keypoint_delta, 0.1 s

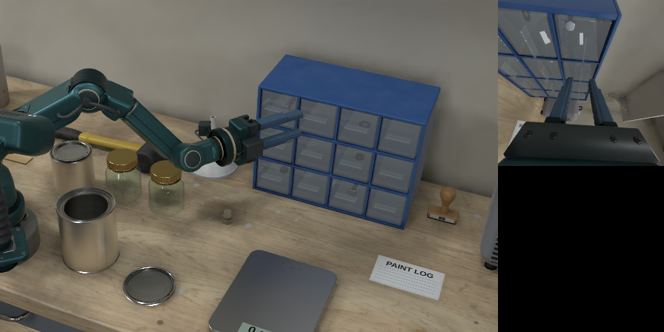R 117 691 1153, 84 0 54, 0 -100 0, 30. Camera 1782, 2 57 82, 100 -4 0

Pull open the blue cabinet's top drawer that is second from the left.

R523500510
